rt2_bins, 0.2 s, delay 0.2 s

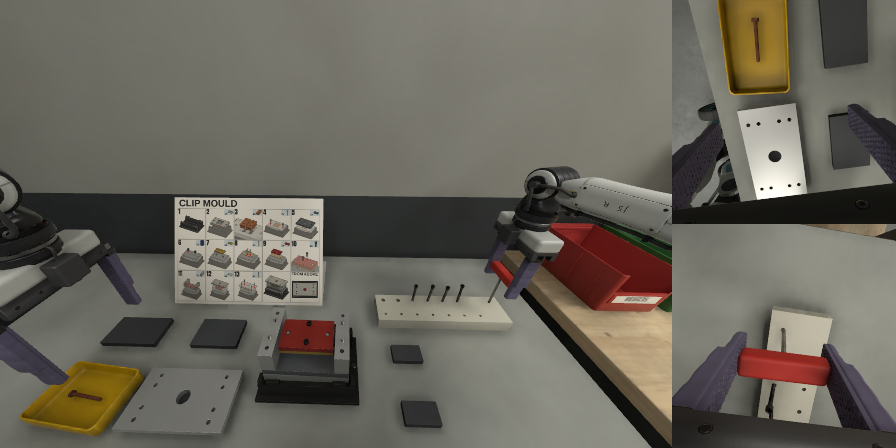R 567 -419 113, 0 0 -100, -100 3 0, 75. L 396 399 175, 0 0 -100, 100 -3 0, 128. Base. Camera 160 -1 526, 86 -1 -51, -1 -100 0

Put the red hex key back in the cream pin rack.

0 128 128 120 128 128 128 125 128 128 128 128 128 128 0 128 128 128
